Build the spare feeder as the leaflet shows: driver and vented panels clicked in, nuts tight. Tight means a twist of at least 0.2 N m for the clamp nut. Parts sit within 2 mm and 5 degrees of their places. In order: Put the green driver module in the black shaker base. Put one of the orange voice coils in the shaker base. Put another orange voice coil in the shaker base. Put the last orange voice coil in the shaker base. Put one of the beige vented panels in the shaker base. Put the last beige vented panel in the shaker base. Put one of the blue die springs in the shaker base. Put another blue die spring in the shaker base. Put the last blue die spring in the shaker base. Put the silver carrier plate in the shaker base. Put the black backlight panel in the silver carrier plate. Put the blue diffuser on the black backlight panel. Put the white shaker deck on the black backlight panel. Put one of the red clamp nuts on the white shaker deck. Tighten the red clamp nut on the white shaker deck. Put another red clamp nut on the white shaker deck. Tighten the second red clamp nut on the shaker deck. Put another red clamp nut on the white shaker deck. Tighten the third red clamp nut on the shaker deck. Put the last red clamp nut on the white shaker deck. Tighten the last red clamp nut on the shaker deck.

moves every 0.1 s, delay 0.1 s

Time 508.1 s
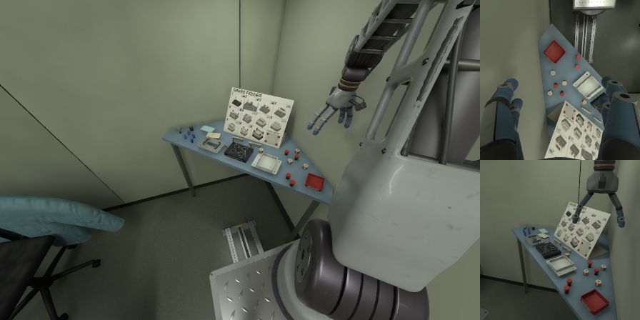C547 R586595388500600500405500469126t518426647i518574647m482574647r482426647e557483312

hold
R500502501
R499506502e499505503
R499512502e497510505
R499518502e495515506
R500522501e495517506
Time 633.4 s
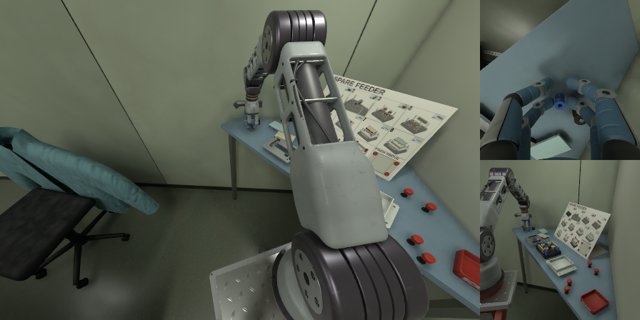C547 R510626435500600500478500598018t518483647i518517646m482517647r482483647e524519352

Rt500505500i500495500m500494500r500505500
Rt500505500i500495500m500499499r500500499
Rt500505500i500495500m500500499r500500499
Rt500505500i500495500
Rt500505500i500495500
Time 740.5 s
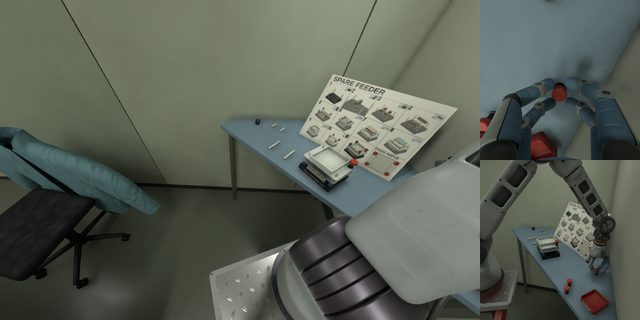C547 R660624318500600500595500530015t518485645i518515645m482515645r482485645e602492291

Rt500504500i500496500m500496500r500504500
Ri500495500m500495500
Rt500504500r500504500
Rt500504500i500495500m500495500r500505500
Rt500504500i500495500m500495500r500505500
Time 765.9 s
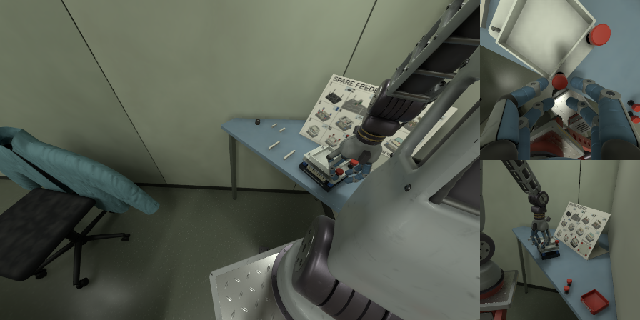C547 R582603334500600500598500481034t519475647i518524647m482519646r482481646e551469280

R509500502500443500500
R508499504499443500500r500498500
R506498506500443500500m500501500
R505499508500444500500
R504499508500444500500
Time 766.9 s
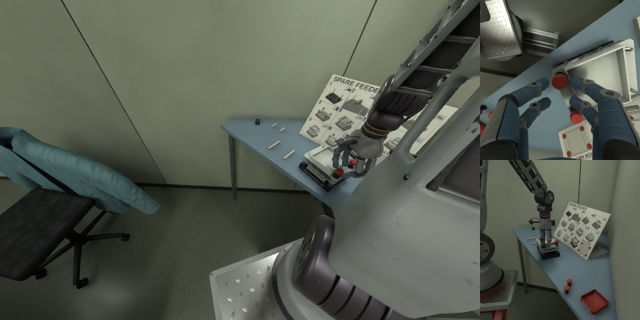C547 R587603339500600500470500595031t519476647i518523647m482523647r482476647e554470285

R494501506500443500500
R493500504500443500500
R492500503500444500500
R491500502500444500500
R491501500500443500500
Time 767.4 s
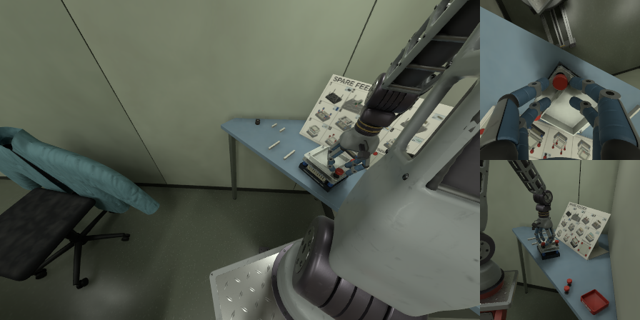C547 R584603342500600500403500524031t519476647i518523647m482523647r482476647e553470286

R492502499500443500500
R493502497500444500500
R494502496500448500500
R496501497500466500500
hold
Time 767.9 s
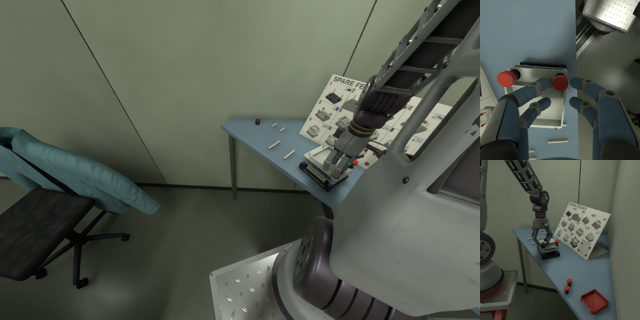C547 R580604341500600500428500430031t519476647i518523647m482523647r482476647e552470286

hold
hold
Rt500504500i500496500m500496500r500504500
R499500500t500506500i500495500m500494500r500505500
Ri500494500r500505500
Rt500506500i500494500m500494500r500505500
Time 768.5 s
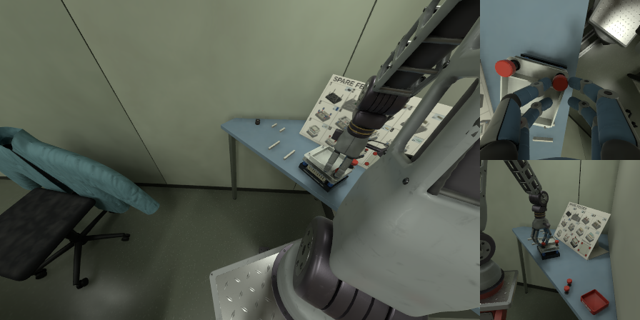C547 R579604341500600500436500423024t519481647i518520647m482519647r482480647e551470285

R500500501t500501500i500499500r500505500
Rt500504499i500495498m500496499r500504499
Rt500508496i500488495m500491496r500508496
R500500500t500512495i500481493m500486494r500513494
Ri500481493m500488494r500512495
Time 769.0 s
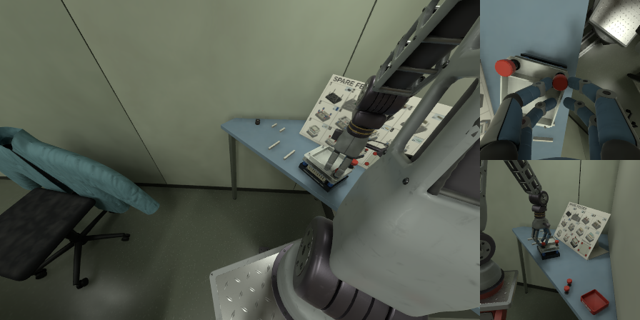C547 R579604341500600500436500423021t519483647i518519647m482510645r482488644e551470285

Rt500512496i500481493m500492497
hold
hold
R501499501500512500500
R504499503500534500500
R507499504500550500500
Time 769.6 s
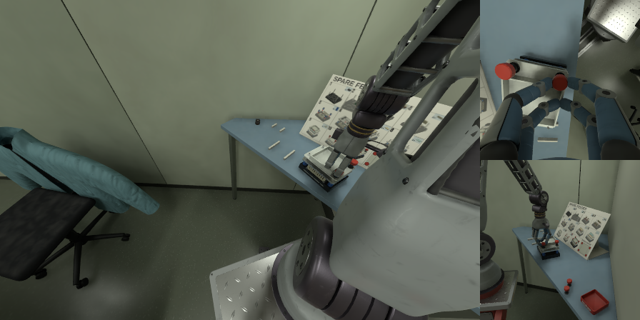C547 R579604341500600500427500432020t519483647i518518647m482505643r482493643e552470285

R508500502500556500500
R509500500500557500500
R509500499500558500500
R509500498500558500500
R508500496500557500500
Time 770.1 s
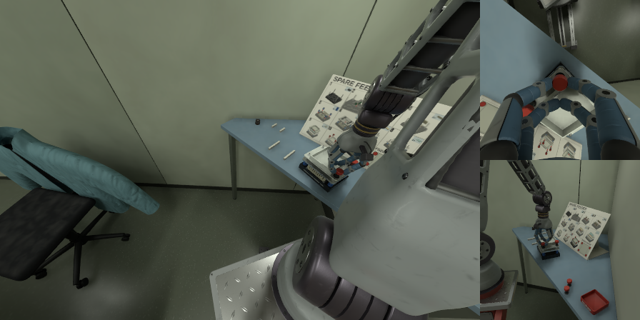C547 R584604342500600500404500527019t518483647i518518647m482505643r482493643e553470287

R507500494500557500500
R506499493500557500500
R504499492500557500500
R502499491500557500500
R500499491500557500500
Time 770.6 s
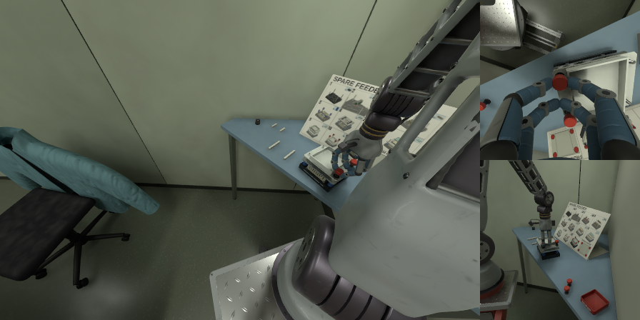C547 R587604339500600500474500597020t519483647i518518647m482505643r482493643e554470286

R498500491500557500500
R497499491500558500500
R495499492500558500500
R493499493500557500500
R492499495500557501500i500483493m500497498r500503498
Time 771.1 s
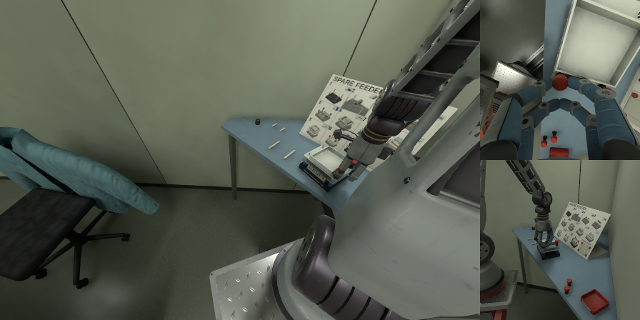C547 R586604335501600500570500571020t519483647i518518647m482505643r482494642e553469283

R492499497500557501500t500511496r500503499
R492499499500557500500i500483494
R492499502500557500500i500483493
R492499503501557500500
R492499505501558500500
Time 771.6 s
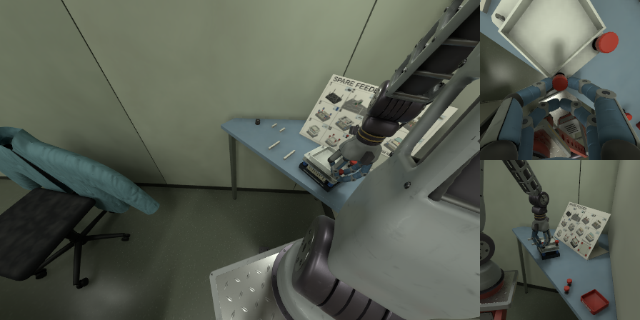C547 R581604334500600499597500476020t518483647i518518647m482506643r482493643e551469281

R494499506500558500500
R495499507500557500500
R496499508500557500500
R498499509500557500500
R500499509500557500500
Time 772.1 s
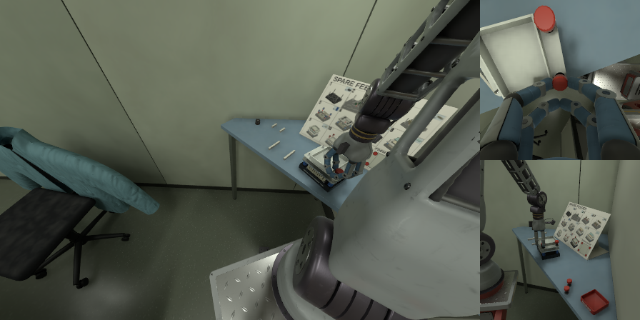C547 R578604337499600500528500404020t518483647i518518647m482506643r482493643e550469282

R500499507500545499500
R500499504500523499500
R500499501
R500499500500501500500
hold
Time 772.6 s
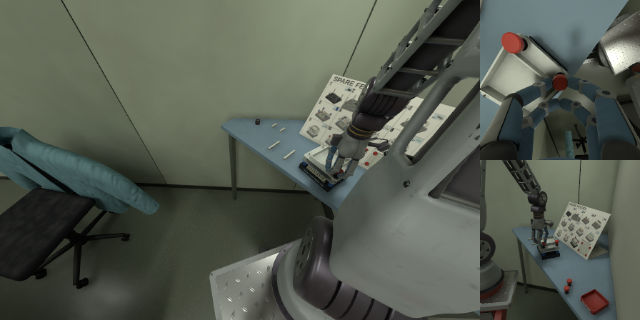C547 R578604339500600500477500403020t518483647i518518647m482506643r482493643e551469284

hold
R500499499500496500500t500506498i500491497m500498499r500502499
R500499498500489500500t499500500i500499500m500499500r500501500
R500499495500471500500t500499500i500501500m500501500r500499500
R500498492500454500500
R501498491500445500500t500499500i500500499m500501500r500499500
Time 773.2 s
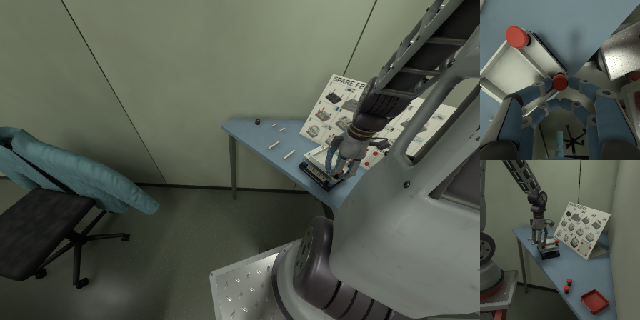C547 R578604338500600500496500400023t518481647i518520647m482506643r482492643e551469283

R503499491500444500500i500501500m500501500r500498500
R505500492500444500500t500496499i500505499m500505500r500494500
R506499493500443500500t500494499i500506500m500512502r500489502
R507499496500443500500i500503500m500513503r500489503
R508499498500443500500t500499500m500510503r500491503
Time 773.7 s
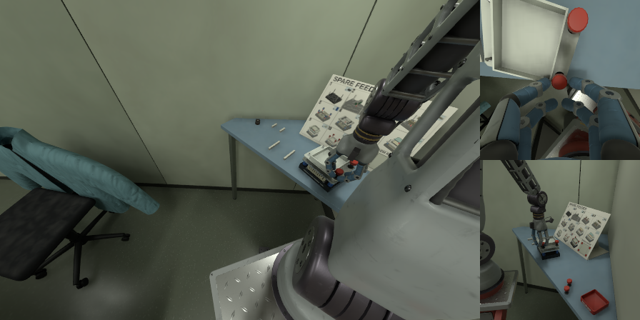C547 R580603334500600500583500444031t518477647i518523646m482512644r482486643e550469280

R508500499500443500500i500499500m500506502
R509500500500443500500t500502500r500497501
R509500503500444500500m500502500
R508500504500444500500
R506500505500443500500m500501500r500499500
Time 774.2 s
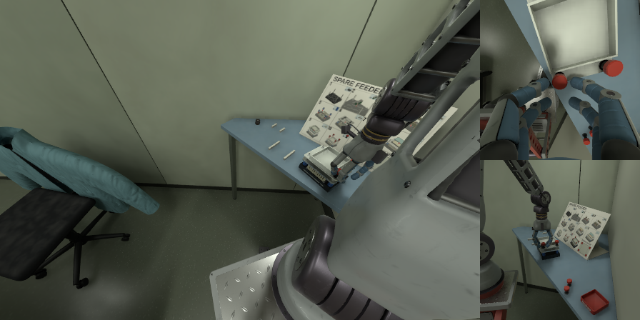C547 R584603334500600500591500542032t518476647i518524647m482522647r482477647e552469281

R505501506500443500500
R504501507500443500500
R503501508500443500500
R502500509500444500500
R499500509500444500500
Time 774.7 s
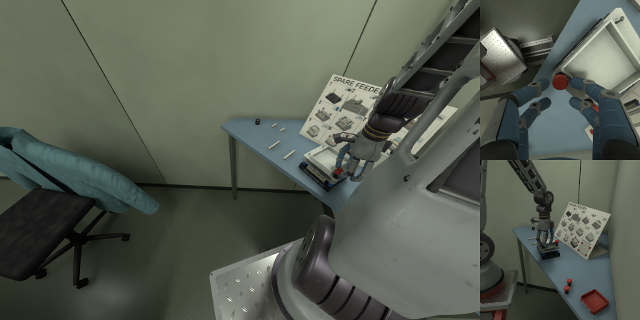C547 R587603337500600500510500600032t518477647i518524647m482523647r482477647e554470284

R497499508500443500500
R496499507500443500500
R495500506500444500500
R493500505500444500500
R492501504500443500500
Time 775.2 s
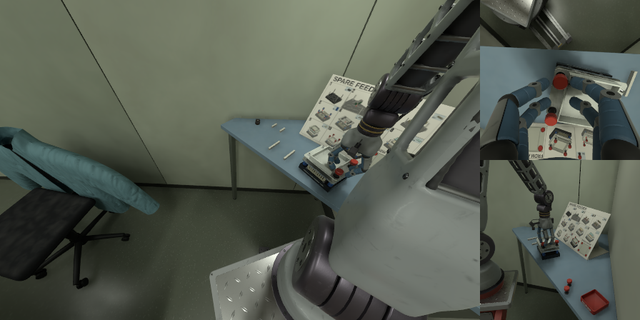C547 R585603341500600500420500560032t518477647i518524647m482523647r482477647e554470286

R492501503500443500500
R492502501500444500500
R491501499500444500500
R491501497500443501500
R493501496500447501500
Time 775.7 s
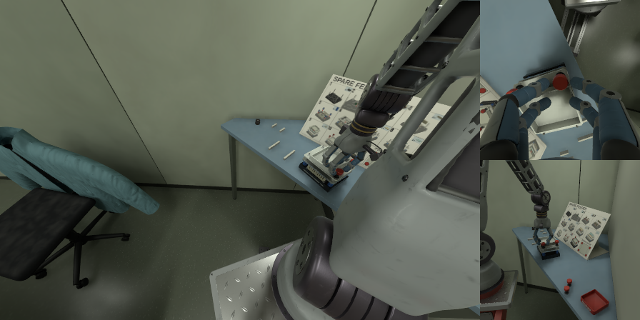C547 R581603342501600500407500462032t518477647i518524647m482523647r482477647e552470286

R496501497500466500500
R498501499
hold
R500500500
Rt500502500i500498500m500498500r500502500
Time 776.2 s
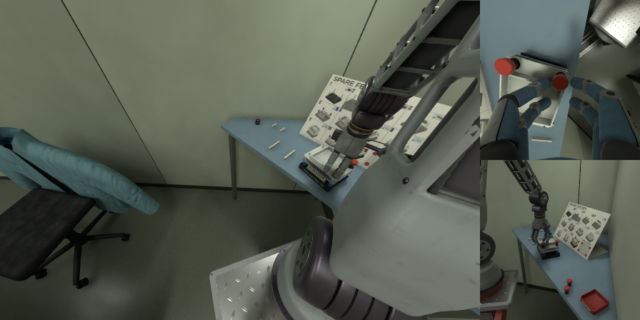C547 R579604341500600500437500422032t518477647i518524647m482523647r482477647e552470286

R501499499t500505500i500495500m500495500r500505500
Rt500505500i500495500r500505500
Rt500505500i500495500m500495500r500505500
Rt500505500i500495500m500495500r500505500
Rt501500500i500500499m500495500r500505500
Rt500500499i500500499m500495500r500505500
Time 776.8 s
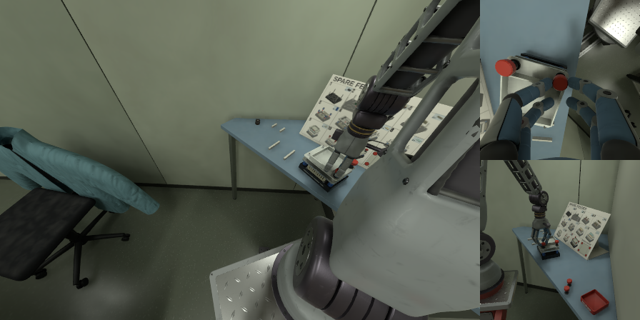C547 R579604341500600500437500422022t518482647i518520647m482517647r482483647e551470285

Rm500495500r500505500
Rm500495500r500505500
Rm500495500r500505500
Rm500495500r500505500
Rm500495500r500505500
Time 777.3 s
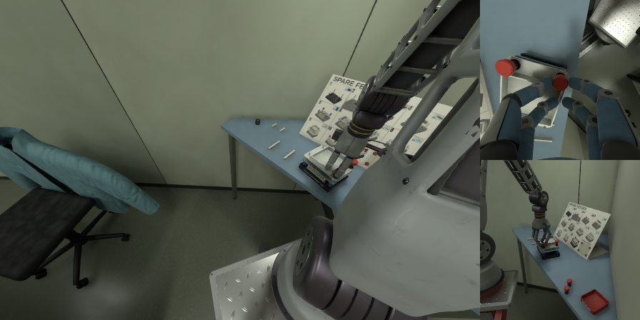C547 R579604341500600500437500422023t518481646i518520646m482510647r482490647e551470285

Rt500504499i500494498m500494497r500506497
Rt500513495i500481493m500483490r500517490
Rt500521490i500470486m500473482r500528482
Rt500523489i500468484m500471481r500530481
R500500500500503500500i500468484m500471481
R503499502500522500500r500529481
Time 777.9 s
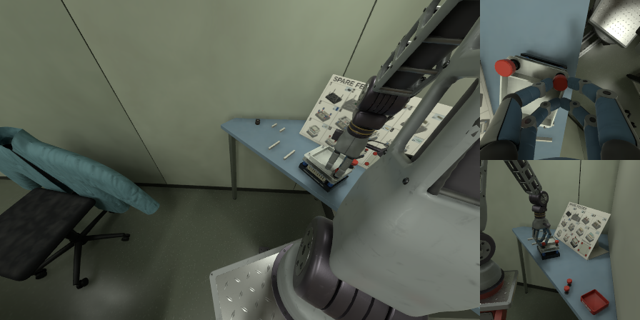C547 R579604341500600500437500422019t518483646i518518646m482505645r482495645e552470285

R505499503500543500500
R507499503500554500500
R508499502500556500500
R508499501500556500500
R508498499500556500500
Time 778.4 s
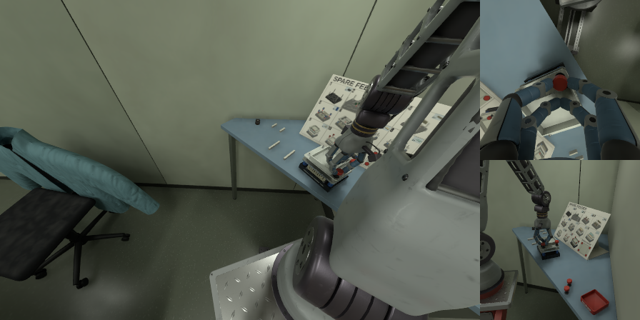C547 R582604342500600500400500493018t518483646i518518646m482505645r482495645e553470287

R508498497500556500500
R508499495500556500500
R506499493500556500500
R505500492499556500500
R503500491499556500500
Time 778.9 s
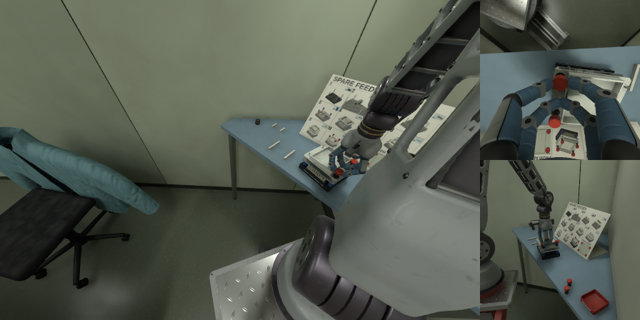C547 R586604340500600501441500581018t518484646i518518646m482505645r482495645e554470286

R501500491500556500500
R500500491500556500500
R499500491500556501500
R497499492500556500500
R496499492500554500500
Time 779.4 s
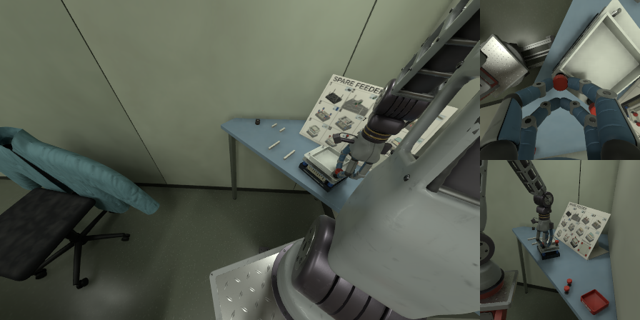C547 R587604336500600500538500592018t518484646i518518646m482505645r482495645e554470284

R495499494500546500500
R496499496500537500500
R496499497500533500500
R496499498500532500500
R496499498500532500500
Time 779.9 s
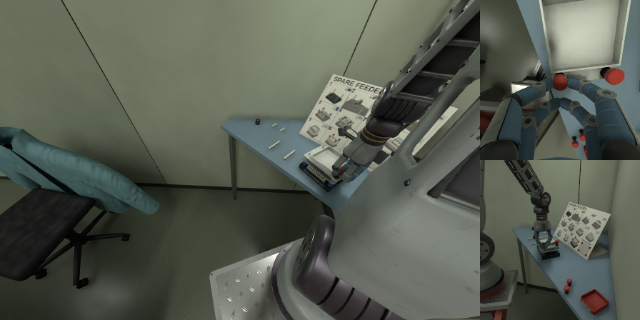C547 R584604334500600500591500541018t518484646i518518646m482505645r482495645e552469282

R496499499500531500500
R496499499500531501500
R496499500500532500500
R495499500500533500500
R495499501500532500500
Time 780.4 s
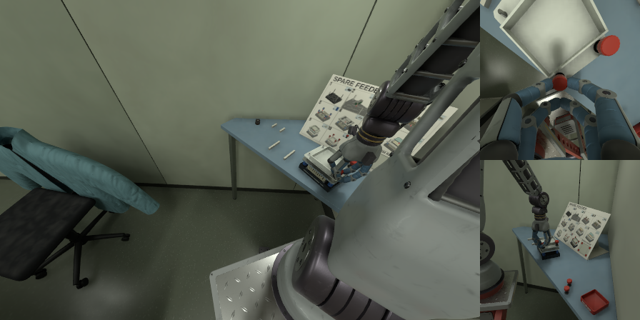C547 R582604334500600500599500486019t517483646i518518646m482505645r482495645e551469281

R495499501500532500500
R496499502500532500500
R496499503501533500500
R497499504501533500500
R497499504500532500500
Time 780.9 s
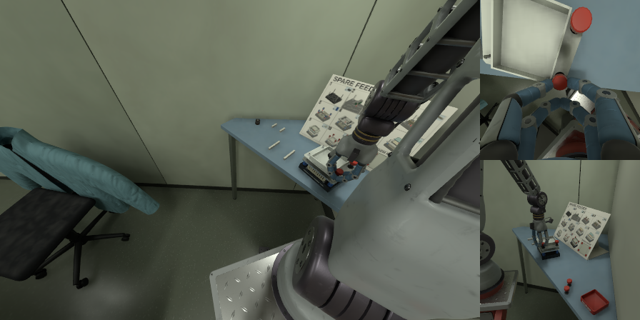C547 R579604334500600500575500434018t517483646i518517646m482505645r482495645e550469281

R497499504500530500500
R499499503500520500500t502522489i499469484
Ri498469484
Ri498469484
Ri498469484
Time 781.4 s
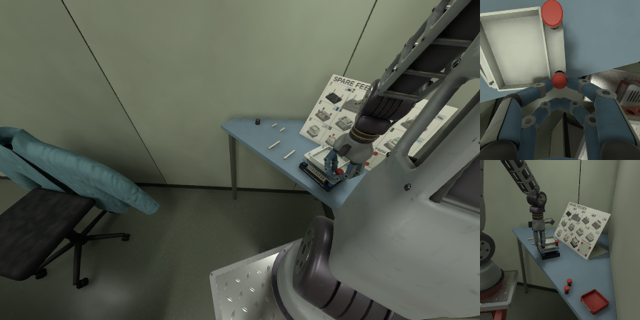C547 R578604335499600499548500413017t516484646i518517646m482505645r482495645e550469282

R502499502501502499500i498470484
R503500503501507499500i498470484
R504500504501513500500i498469484
R504499505500517500500i497470484
R503499505500516499500i497470484
R502499504501510499500t503521490i497470484
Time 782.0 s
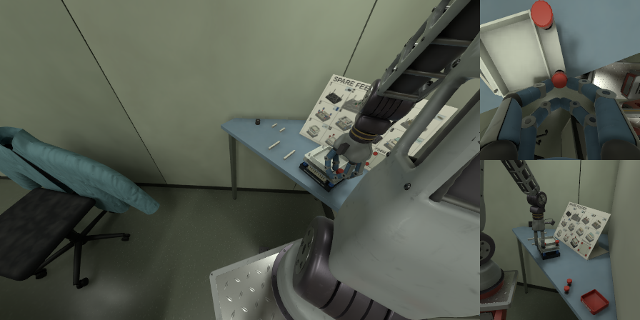C547 R578604336499600500534500406016t516484645i518517645m482505645r482495645e551469282

Ri497469484
Ri497469484
Ri497469484
Rt501516493i497476489m500477487r500523487
R503499501500497500500t500506498i499491497m500492496r500508496
R504498500500491500500t500499500i500500501m500500501r500500501
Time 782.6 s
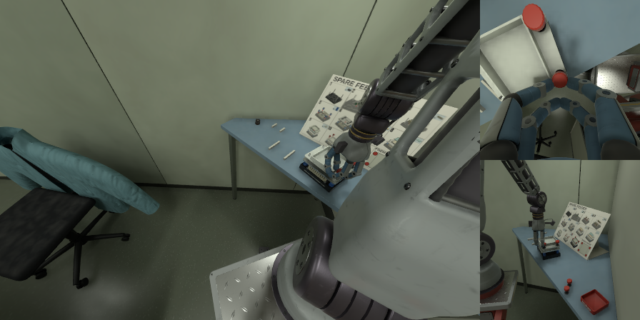C547 R578604337500600500526500403017t517484645i518517646m482505645r482495645e550469282

R504498498500477500500i500501500m500501500r500499500
R504498496501463499500t501500499
R504498495501456499500t500500499i500499499m500500499r500500499
R504499495500456500500t500498500i500501499m500502499r500498499
R505501496499456500500t500493500i500505499m500509500r500492500
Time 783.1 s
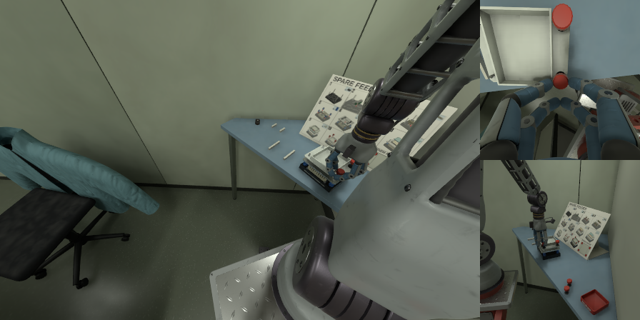C547 R580603335500600500567500426023t517482645i518521647m482507646r482493646e550469281

R505503496500459500500t501493501i500507500m500513501r500487501
R503502498500474500500m500513501r500487501
R501501499500490500500t501499501i500502501m500509501r500491501
Rt501501500i500499500
Ri500497500
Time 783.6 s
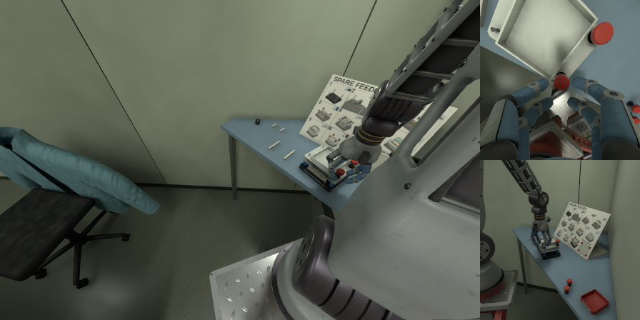C547 R582604334500600500596500472036t518475646i518527646m482521646r482479646e551469281

Rt500501500i500497500
R501500500i500497500m500501500r500499500
R503500500
hold
hold
hold
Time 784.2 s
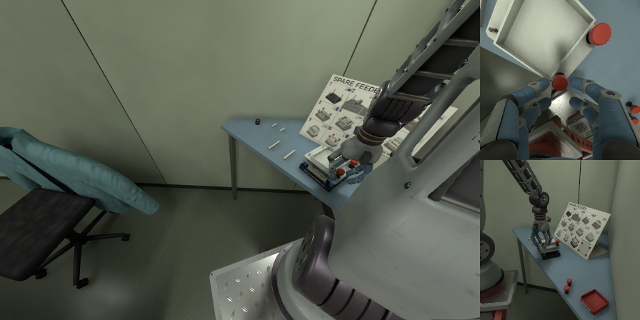C547 R582604334500600500596500472031t518477646i518524646m482523647r482477647e551469281

Rt500503500i500497500m500497500r500504500
R500501500t500504500i500496500m500495500r500505500
Rt500504500i500496500r500505500
Rt500504500i500496500m500495500r500505500
Rt500504500i500496500m500495500r500505500
Rt500499500i500500501m500495500r500505500
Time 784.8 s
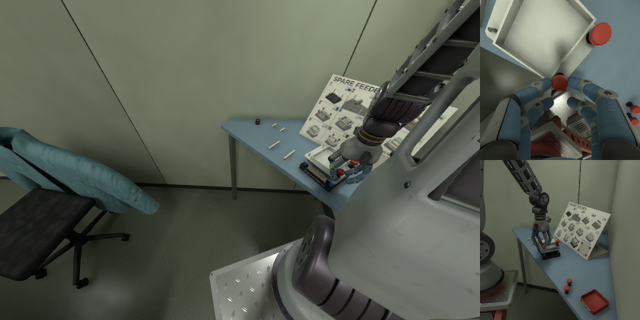C547 R582604334500600500596500472023t518481646i518520647m482519647r482482647e551469281

Ri500501500m500495500r500505500
Rm500495500r500505500
Rm500495500r500505500
Rm500495500r500505500
Rm500495500r500505500
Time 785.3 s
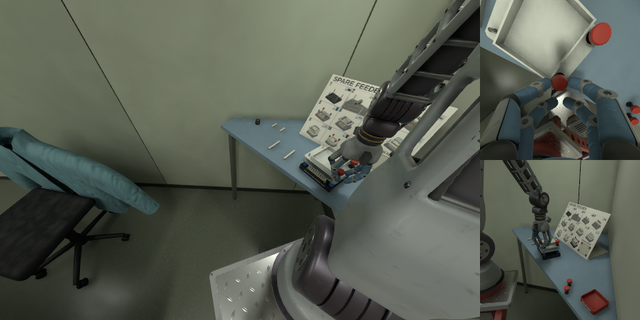C547 R582604334500600500596500472025t518480646i518520647m482511647r482489647e551469281

Rm500495500r500505500
Rt500504499i500493498m500494497r500506497
Rt500514495i500480492m500482490r500518490
Rt500499500i500499500m500497500r500502500
Rt500507498i500488496m500488495r500513495
R498500500500506500500t500516493i500476489m500476486r500525486
